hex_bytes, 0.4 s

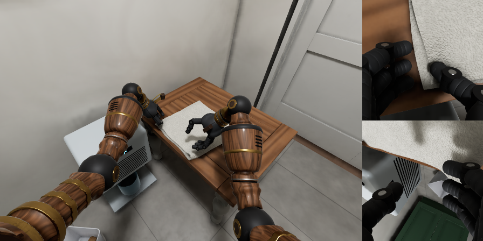R 51 579 469, -59 80 10, 57 51 -64, 45, tips 0 -32 145, 23 31 146, 0 31 147, -23 31 147. L -106 641 633, 37 89 25, 40 9 -91, 20, tips 0 18 143, 23 -20 146, 0 -20 146, -23 -16 144. Head 3 46. Camera 1115, 0 72 70, 100 0 0

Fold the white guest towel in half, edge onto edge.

800800800800800800A498008008008008008008008008008008008007FC7F77FF80A805820B8680084A80A8008008008008008008007C8814800800
